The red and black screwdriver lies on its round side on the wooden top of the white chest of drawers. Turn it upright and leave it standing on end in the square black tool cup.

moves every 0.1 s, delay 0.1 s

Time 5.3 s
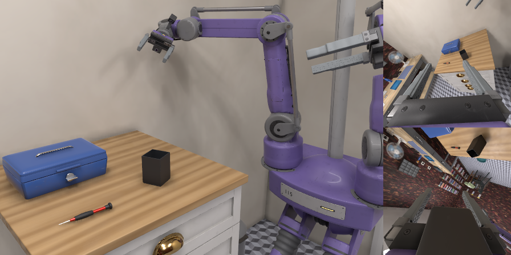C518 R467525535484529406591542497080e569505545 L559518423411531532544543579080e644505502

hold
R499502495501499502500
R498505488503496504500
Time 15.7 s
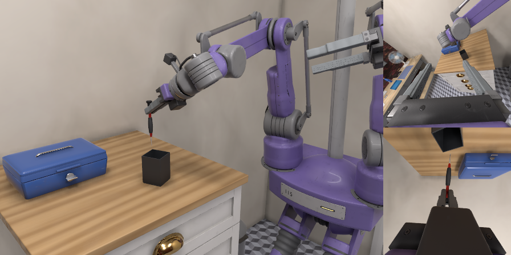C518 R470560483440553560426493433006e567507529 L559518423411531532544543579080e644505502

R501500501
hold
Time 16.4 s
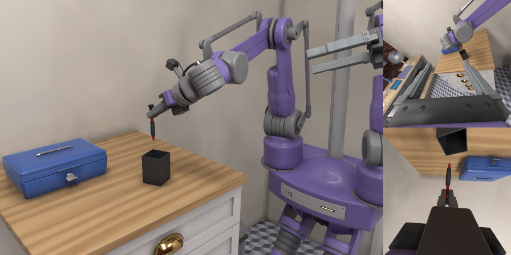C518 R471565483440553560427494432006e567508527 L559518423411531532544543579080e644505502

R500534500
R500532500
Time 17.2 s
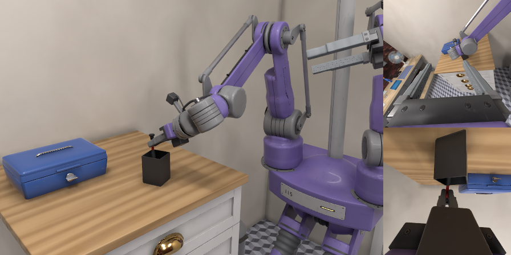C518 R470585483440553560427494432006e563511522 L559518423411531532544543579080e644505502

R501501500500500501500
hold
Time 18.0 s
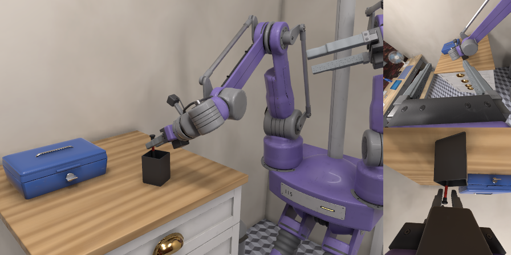C518 R471586483439552560427494432029e563511522 L559518423411531532544543579080e644505502

hold
R501499499500500500513
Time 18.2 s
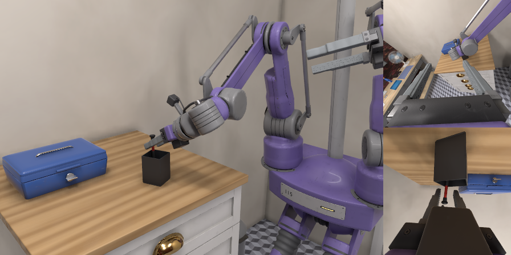C518 R471586483439552560427494432032e563511522 L559518423411531532544543579080e644505502

R505493494
R510485490500500500517
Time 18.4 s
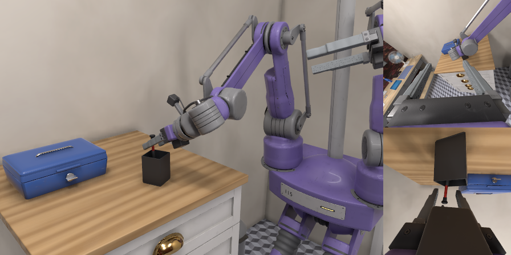C518 R471585483439552560427494432045e563511522 L559518423411531532544543579080e644505502

R515475486
R517467483500500500521
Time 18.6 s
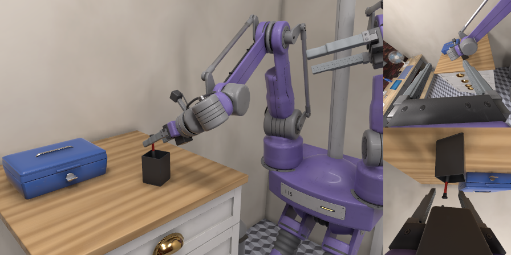C518 R475579479439552560427494432062e565510523 L559518423411531532544543579080e644505502

R517461483
R516459484
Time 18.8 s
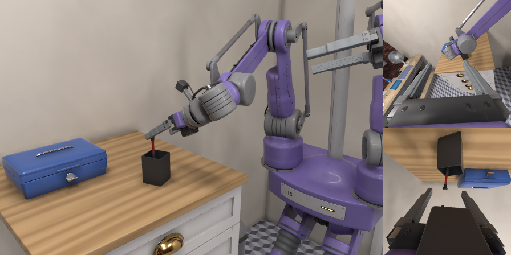C518 R479571475440553560427494432080e566509524 L559518423411531532544543579080e644505502

R514464486
R511473489
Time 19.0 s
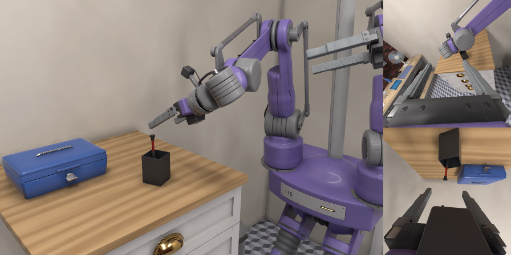C518 R482562472440553560427494432080e568509524 L559518423411531532544543579080e644505502

R506486494
R501496499
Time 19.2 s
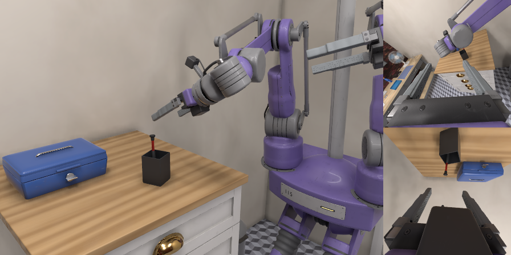C518 R483559470440553560427494432080e568509524 L559518423411531532544543579080e644505502

hold
hold
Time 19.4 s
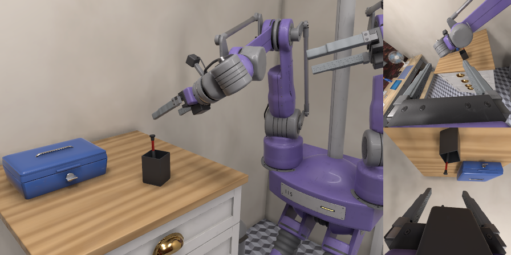C518 R483559470440552560427494432080e568509524 L559518423411531532544543579080e644505502

R500500500
hold
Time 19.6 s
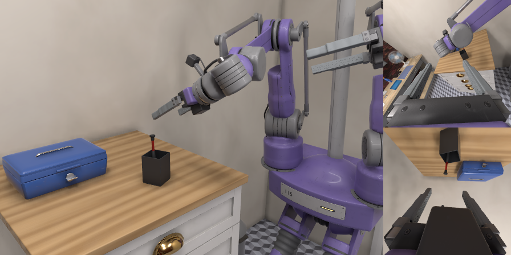C518 R483559470440552560427494432080e568509524 L559518423411531532544543579080e644505502

hold
hold
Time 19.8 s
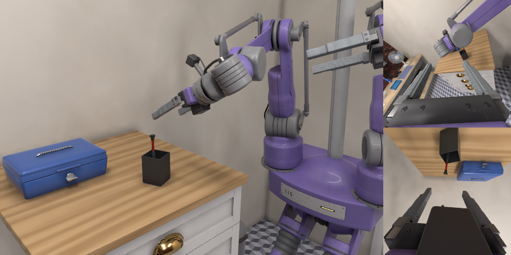C518 R483558470440552560427494432080e568509524 L559518423411531532544543579080e644505502

hold
hold
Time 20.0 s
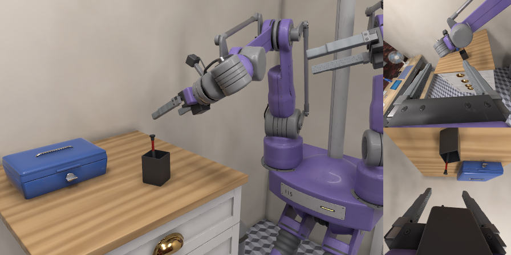C518 R483559470440552560427494432080e568509524 L559518423411531532544543579080e644505502

hold
hold
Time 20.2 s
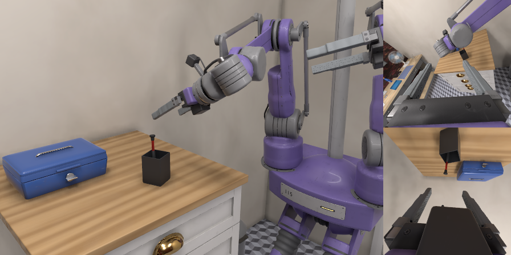C518 R483559470440552560427494432080e568509524 L559518423411531532544543579080e644505502

done
